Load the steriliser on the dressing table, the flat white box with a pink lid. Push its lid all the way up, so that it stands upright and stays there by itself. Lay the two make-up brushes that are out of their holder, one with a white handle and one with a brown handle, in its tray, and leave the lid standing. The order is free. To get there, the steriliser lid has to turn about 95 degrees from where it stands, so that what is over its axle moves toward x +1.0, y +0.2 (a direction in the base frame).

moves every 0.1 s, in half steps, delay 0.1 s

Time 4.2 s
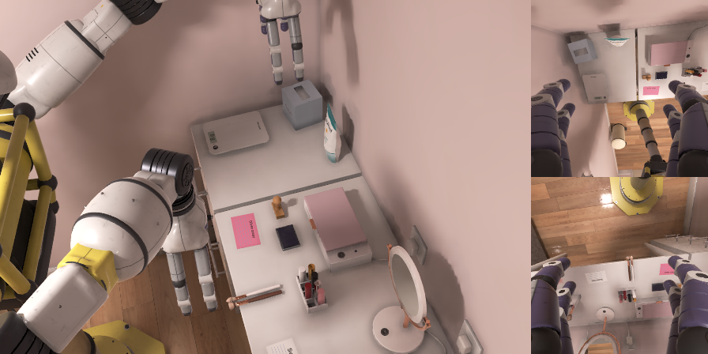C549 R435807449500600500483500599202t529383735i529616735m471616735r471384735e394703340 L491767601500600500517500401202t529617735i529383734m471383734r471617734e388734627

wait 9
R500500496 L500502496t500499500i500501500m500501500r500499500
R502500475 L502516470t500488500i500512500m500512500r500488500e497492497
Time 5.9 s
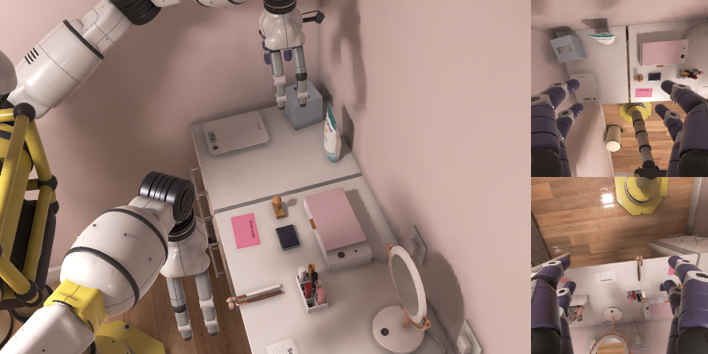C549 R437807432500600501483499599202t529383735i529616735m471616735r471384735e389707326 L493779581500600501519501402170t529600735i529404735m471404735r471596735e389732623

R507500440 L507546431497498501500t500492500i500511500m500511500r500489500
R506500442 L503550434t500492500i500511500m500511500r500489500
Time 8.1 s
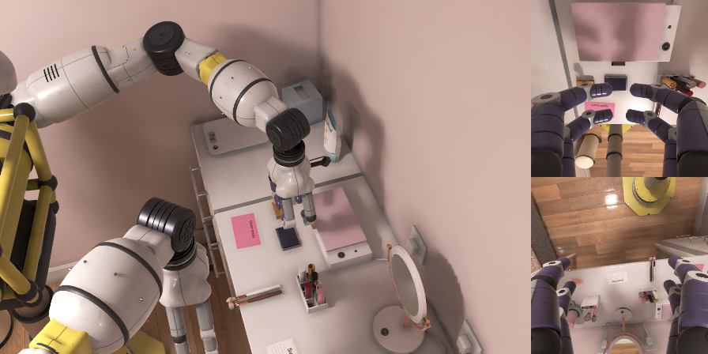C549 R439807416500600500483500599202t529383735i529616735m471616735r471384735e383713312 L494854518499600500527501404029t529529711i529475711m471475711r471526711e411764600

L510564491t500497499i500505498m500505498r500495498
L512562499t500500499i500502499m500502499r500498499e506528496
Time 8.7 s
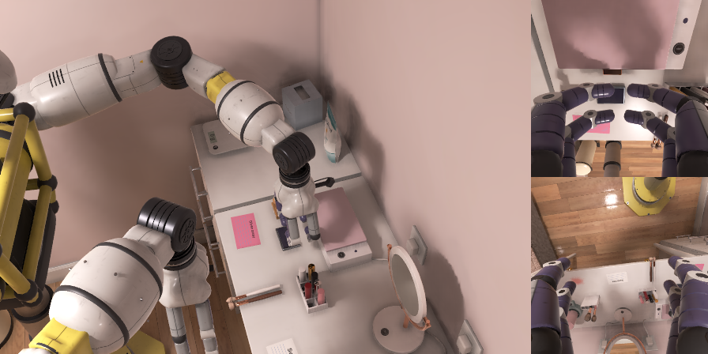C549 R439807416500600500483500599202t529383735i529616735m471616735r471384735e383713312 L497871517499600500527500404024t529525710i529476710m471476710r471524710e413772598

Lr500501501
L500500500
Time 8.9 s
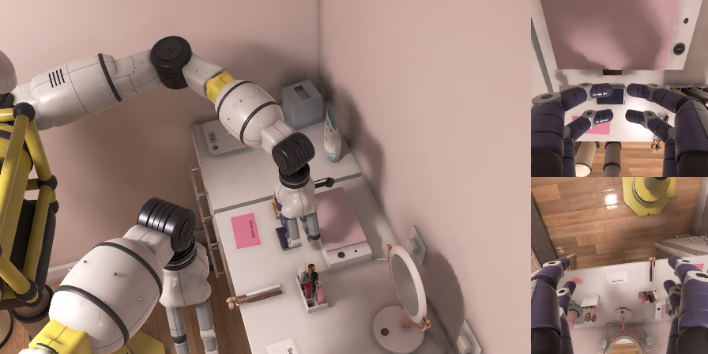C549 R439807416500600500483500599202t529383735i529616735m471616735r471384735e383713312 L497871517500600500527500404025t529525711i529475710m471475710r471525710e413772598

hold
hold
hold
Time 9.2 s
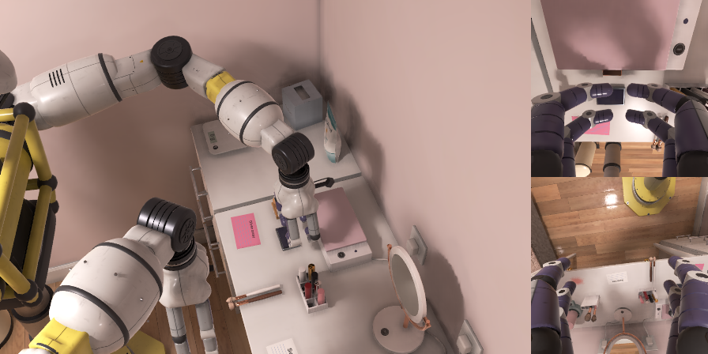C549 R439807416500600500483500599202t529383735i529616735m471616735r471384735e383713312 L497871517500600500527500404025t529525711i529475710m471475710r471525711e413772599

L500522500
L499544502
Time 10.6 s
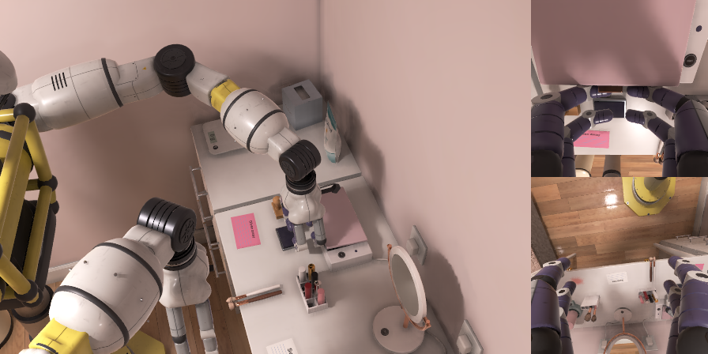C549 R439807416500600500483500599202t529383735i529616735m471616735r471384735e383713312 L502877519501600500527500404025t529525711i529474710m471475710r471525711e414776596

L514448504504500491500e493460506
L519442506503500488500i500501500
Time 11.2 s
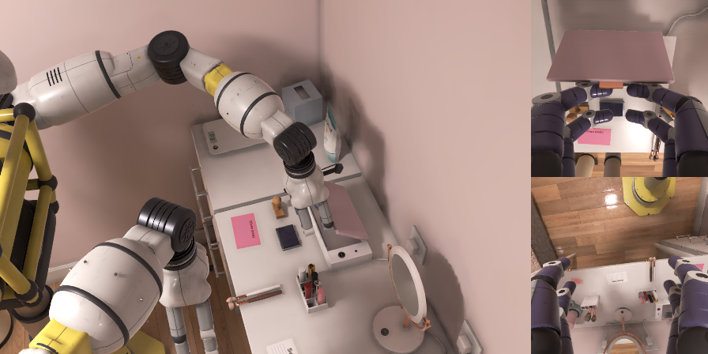C549 R439807416500600500483500599202t529383735i529616735m471616735r471384735e383713312 L510860521514599504527500404025t529525711i529475711m471475710r471525711e412767598

L563456517506500481500e499474487
L566466519506500481500e499482487
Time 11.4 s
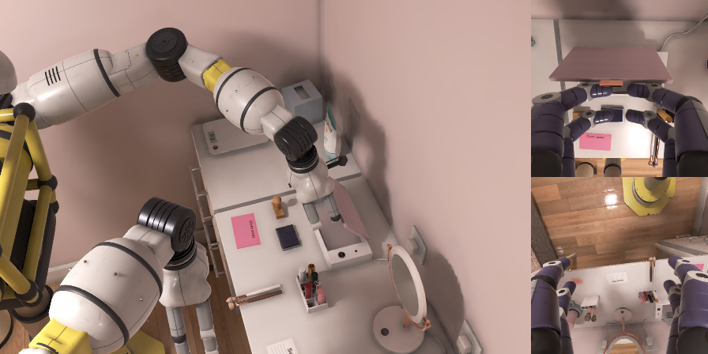C549 R439807416500600500483500599202t529383735i529616735m471616735r471384735e383713312 L519854523522597506527500404025t529525711i529475711m471475710r471525711e412763596

L566478519506500483500e499490488
L564484518504500482500e503496488
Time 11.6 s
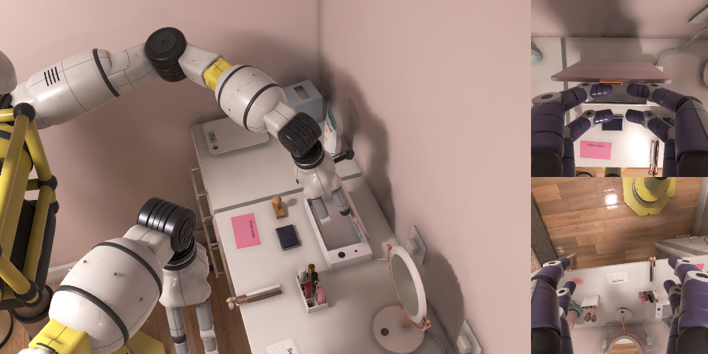C549 R439807416500600500483500599202t529383735i529616735m471616735r471384735e383713312 L526851526527596508527500404025t529525711i529475711m471475710r471525711e412762594

L556492516504500486500e505502485
L548496515
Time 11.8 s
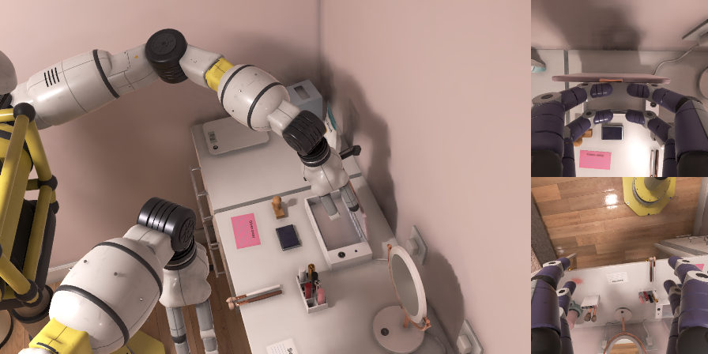C549 R439807416500600500483500599202t529383735i529616735m471616735r471384735e383713312 L533850527531595509527500404025t529525711i529475711m471475710r471525711e413762591

L535502509t500500499
L527502508
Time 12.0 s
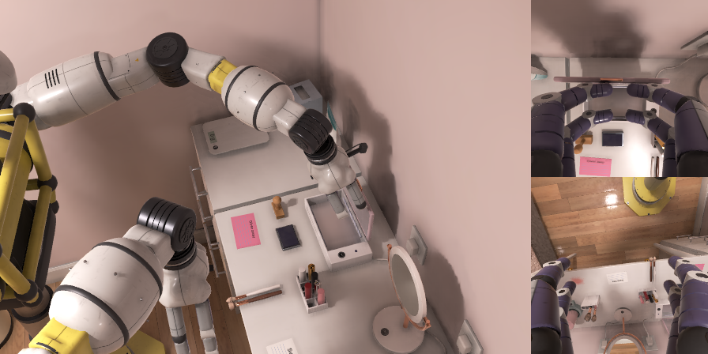C549 R439807416500600500483500599202t529383735i529616735m471616735r471384735e383713312 L536849528531595509527500404025t529525711i529475711m471475710r471525711e414763590

L515502505
L508502501
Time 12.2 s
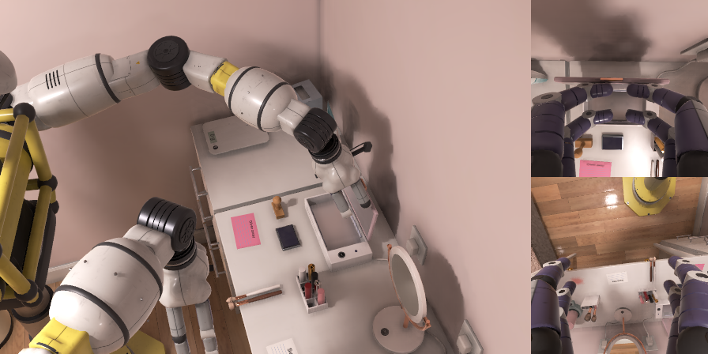C549 R439807416500600500483500599202t529383735i529616735m471616735r471384735e383713312 L539849529532594509527500404024t529525710i529475711m471475710r471525711e414764588

Lt500500501
hold
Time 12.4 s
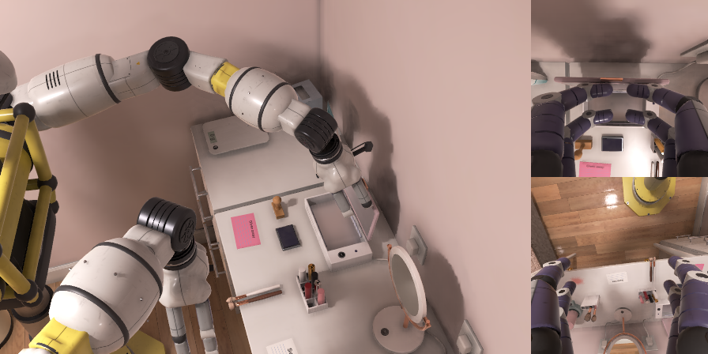C549 R439807416500600500483500599202t529383735i529616735m471616735r471384735e383713312 L539850529532594509527500404024t529525710i529475711m471475710r471525711e414764587

hold
L466500487t500506500i500494500m500494500r500506500
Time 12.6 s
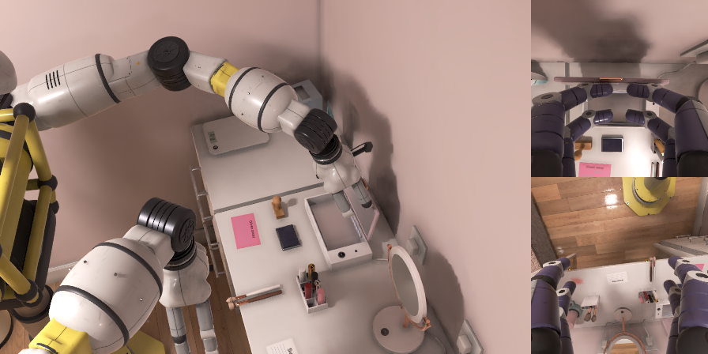C549 R439807416500600500483500599202t529383735i529616735m471616735r471384735e383713312 L539850529533594510527500404025t529525711i529475711m471475710r471525711e414764587

L433500472t500508500i500492500m500492500r500508500e486476542
L418502457498500504500r500507500e485472533
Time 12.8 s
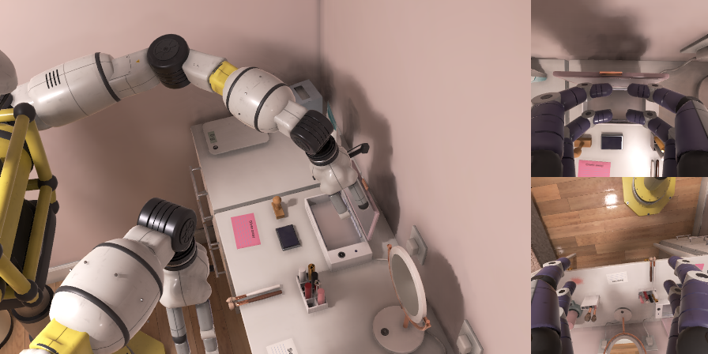C549 R439807416500600500483500599202t529383735i529616735m471616735r471384735e383713312 L532850526533594510527500404034t529530711i529471711m471470710r471529711e413762592

L423504448496500509500
L428512440495500515500m500499500
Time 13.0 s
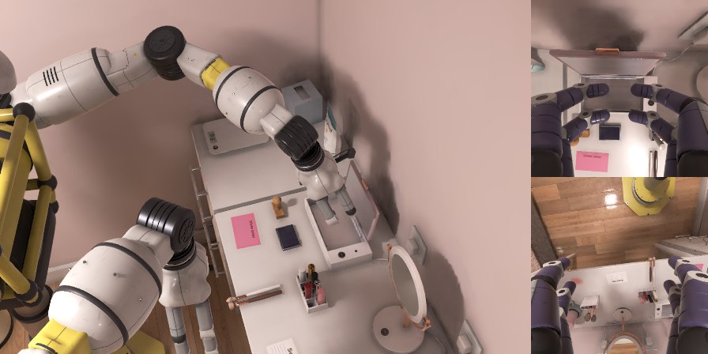C549 R439807416500600500483500599202t529383735i529616735m471616735r471384735e383713312 L524850521532594509528499404040t529533711i529468711m471467710r471533711e412759595

L429516433496500518500
L425516427496500518500e509504469
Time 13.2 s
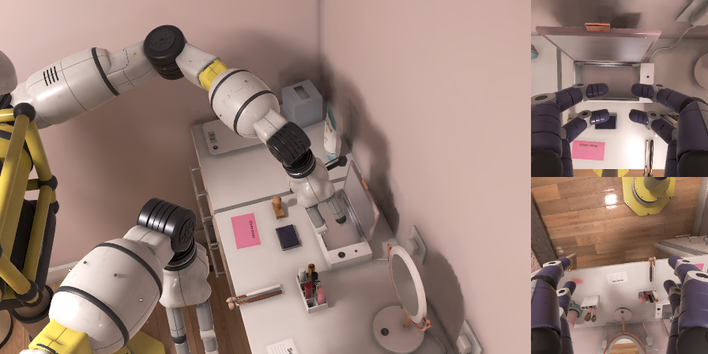C549 R439807416500600500483500599202t529383735i529616735m471616735r471384735e383713312 L516852514527596507528499404040t529533711i529467711m471467710r471533711e412760593

L427516428496500518500e508502468
L432518428494502517500e507504470
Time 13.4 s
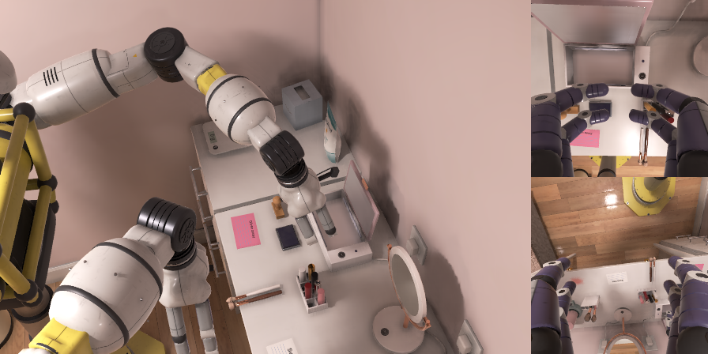C549 R439807416500600500483500599202t529383735i529616735m471616735r471384735e383713312 L508854506523597506528500404040t529533711i529467711m471467710r471533711e413760590

L430520427494500517500
L428518426496500518500
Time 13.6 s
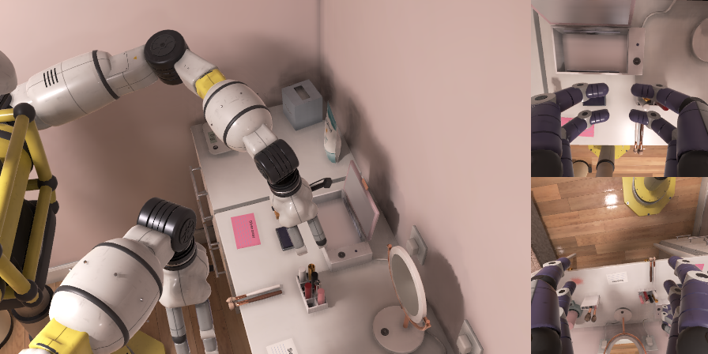C549 R439807416500600500483500599202t529383735i529616735m471616735r471384735e383713312 L500856498517598505528500404040t529533711i529467711m471467710r471533711e413760587

L428516426497500516500
L429516429495500515500
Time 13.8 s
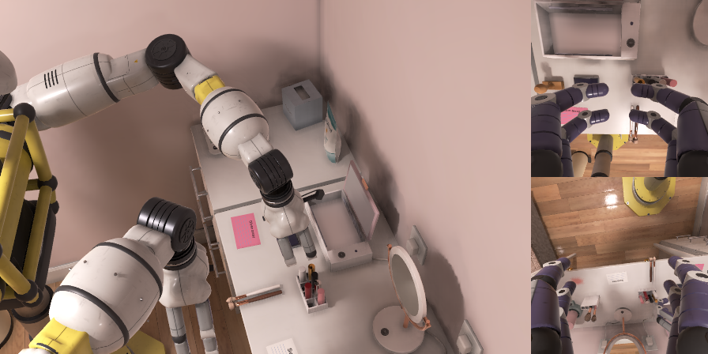C549 R439807416500600500483500599202t529383735i529616735m471616735r471384735e383713312 L492858490512599504528500404040t529533711i529467711m471467710r471533711e415762584

L429518429494500517500e508514467
L433524435494502517500e508516467
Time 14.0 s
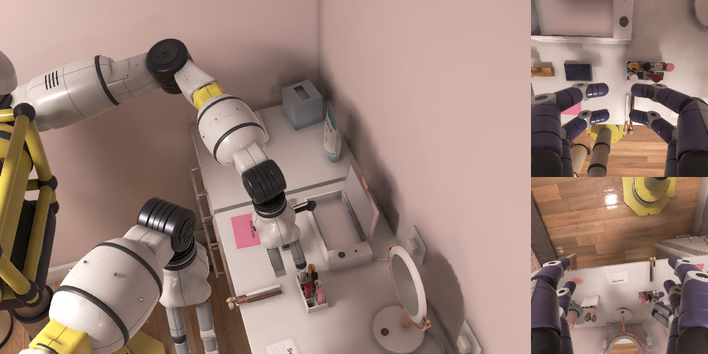C549 R439807416500600500483500599202t529383735i529616735m471616735r471384735e383713312 L484860483507600502528500404040t529533711i529467711m471467710r471533711e415763580

L440532443495502515500e507524475
L445546456e507526479
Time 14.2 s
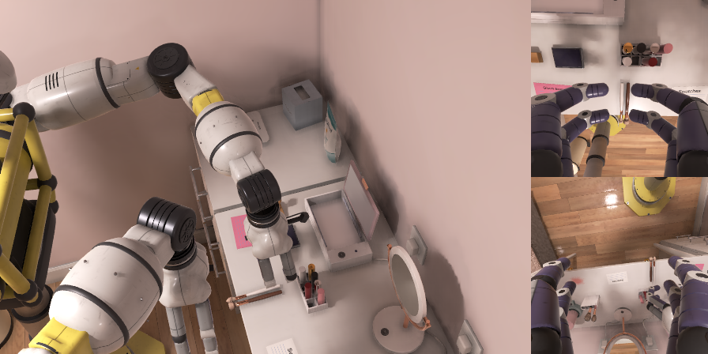C549 R439807416500600500483500599202t529383735i529616735m471616735r471384735e383713312 L477863477502600501527500404040t529533711i529467711m471467710r471533711e416765577

L452554465e500484476
L458564477e492442468
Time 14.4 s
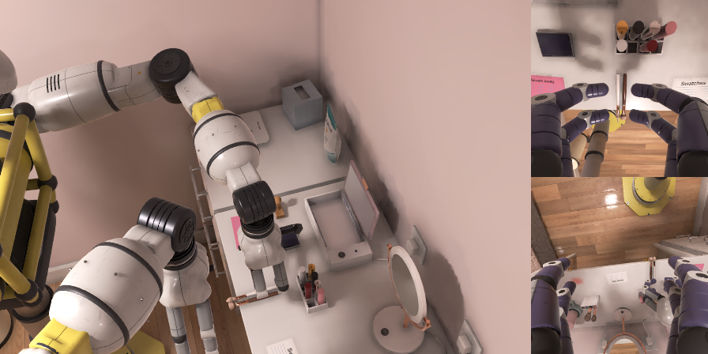C549 R439807416500600500483500599202t529383735i529616735m471616735r471384735e383713312 L473867474501600501527501404040t529533711i529467711m471467710r471533711e416766576

L465566484e489430462
L480552495e492456474
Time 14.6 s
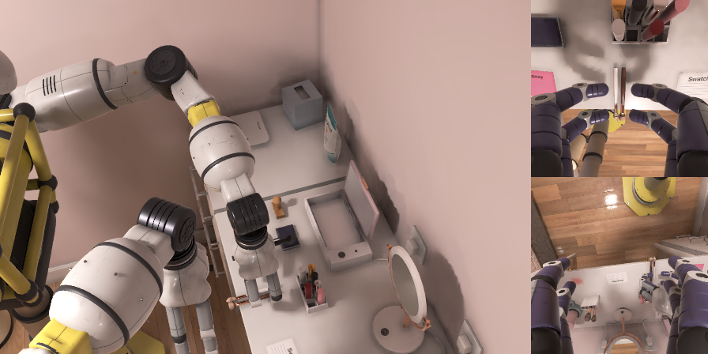C549 R439807416500600500483500599202t529383735i529616735m471616735r471384735e383713312 L467877471501600501527501404040t529533711i529467711m471467710r471533711e415757569

L495528502e497486492
L503508503
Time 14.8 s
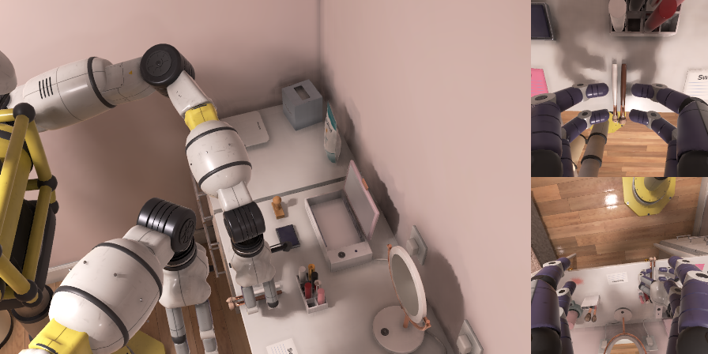C549 R439807416500600500483500599202t529383735i529616735m471616735r471384735e383713312 L467880471501600501527501404040t529533711i529467711m471467710r471533711e415755568

L500502500
hold
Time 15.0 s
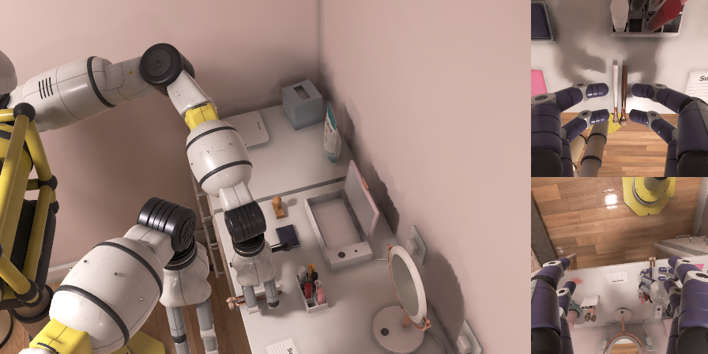C549 R439807416500600500483500599202t529383735i529616735m471616735r471384735e383713312 L467881471500600500527500404040t529533711i529467711m471467710r471533711e415755568

L500500500
hold
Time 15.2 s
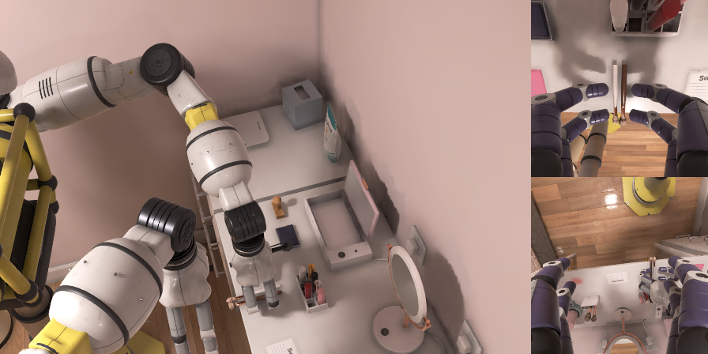C549 R439807416500600500483500599202t529383735i529616735m471616735r471384735e383713312 L467881471500600500527500404040t529533711i529467711m471467710r471533711e415755568

hold
L498516499
L498530499e502506490
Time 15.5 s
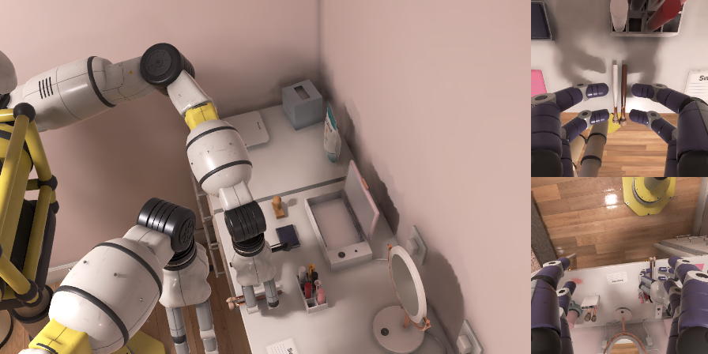C549 R439807416500600500483500599202t529383735i529616735m471616735r471384735e383713312 L467881471500600500527500404040t529533711i529467711m471467710r471533711e415756568

L498538499e503510488
L501530498e501506492
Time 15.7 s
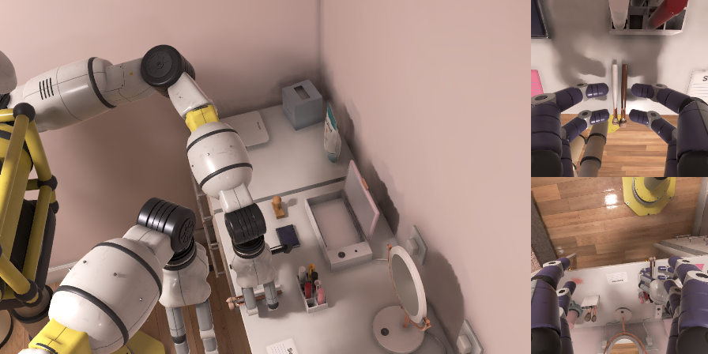C549 R439807416500600500483500599202t529383735i529616735m471616735r471384735e383713312 L466884471500600500527500404040t529533711i529467711m471467710r471533711e415756568

L500520500
L502510501
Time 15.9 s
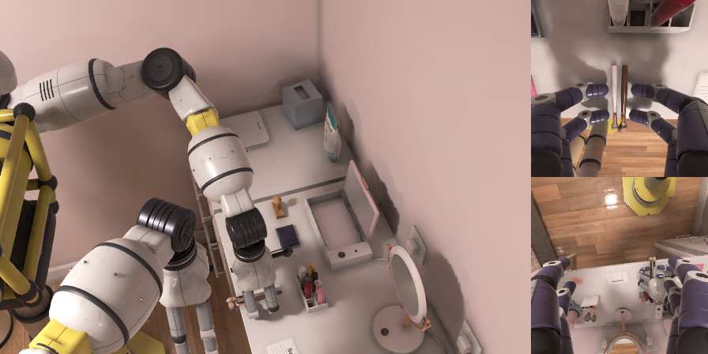C549 R439807416500600500483500599202t529383735i529616735m471616735r471384735e383713312 L466888471500600500527500404040t529533711i529467711m471467710r471533711e415758566

hold
L499502502
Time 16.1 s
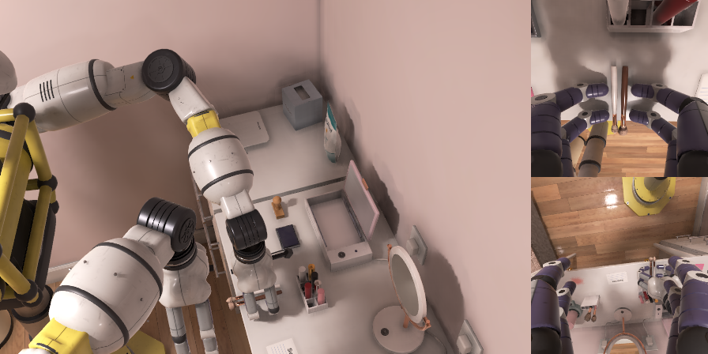C549 R439807416500600500483500599202t529383735i529616735m471616735r471384735e383713312 L466889471500600500527500404040t529533711i529467711m471467710r471533711e415758566

hold
hold
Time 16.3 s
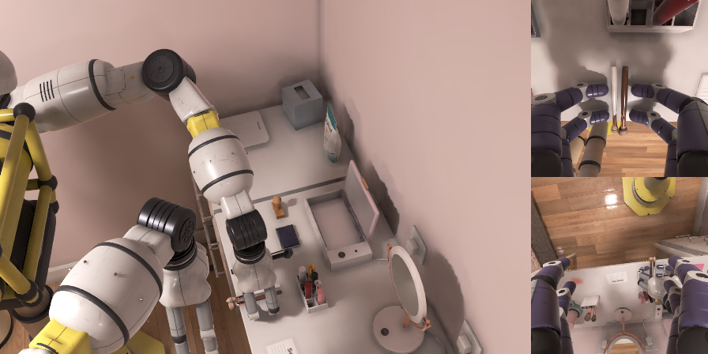C549 R439807416500600500483500599202t529383735i529616735m471616735r471384735e383713312 L466889471500600500527500404040t529533711i529467711m471467710r471533711e415758566

hold
L500502500
L500504500
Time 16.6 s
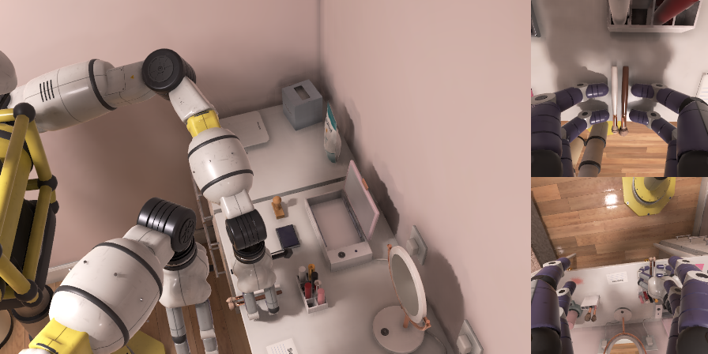C549 R439807416500600500483500599202t529383735i529616735m471616735r471384735e383713312 L466889471500600500527500404040t529533711i529467711m471467710r471533711e415758566

L500506500
L500500500
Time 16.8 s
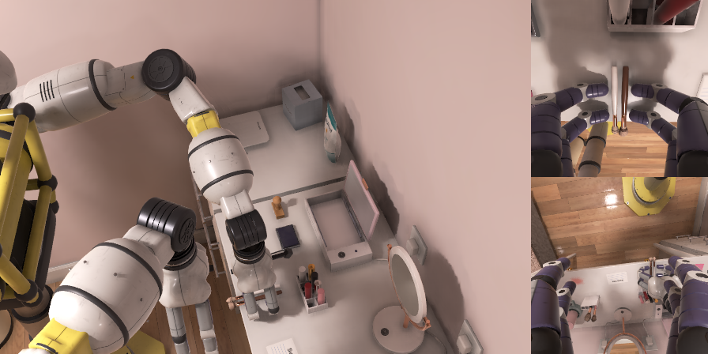C549 R439807416500600500483500599202t529383735i529616735m471616735r471384735e383713312 L466889471500600500527500404040t529533711i529467711m471467710r471533710e415758566

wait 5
Lt500494500i500505500m500505500r500495500
hold
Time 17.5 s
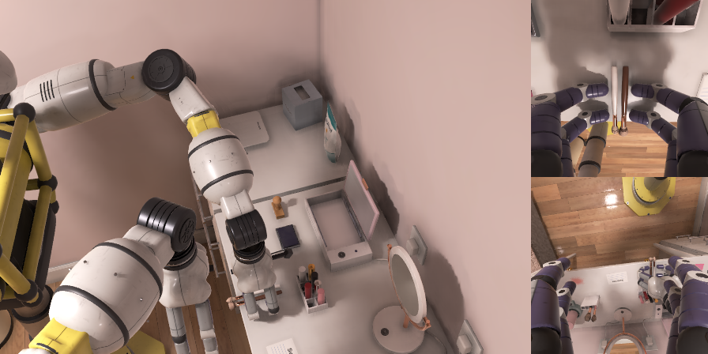C549 R439807416500600500483500599202t529383735i529616735m471616735r471384735e383713312 L466889471500600500527500404039t529532711i529468711m471468710r471532711e415758566

Li500505500r500495500
Lt500497500i500505500m500505500r500495500
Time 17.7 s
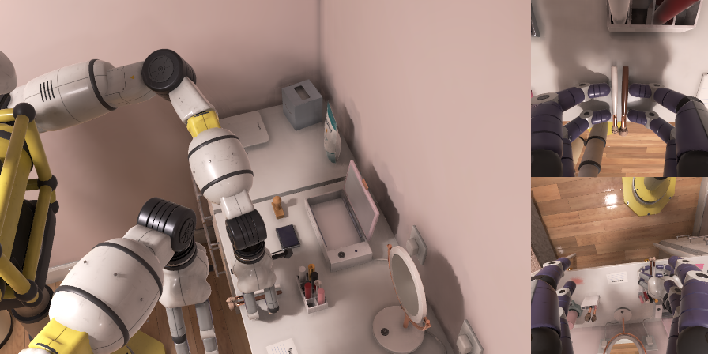C549 R439807416500600500483500599202t529383735i529616735m471616735r471384735e383713312 L466889471500600500527500404030t529528711i529472710m471471710r471528710e415758566

Li500505500m500504500r500495500
Lt500498500i500505500m500504500r500495500
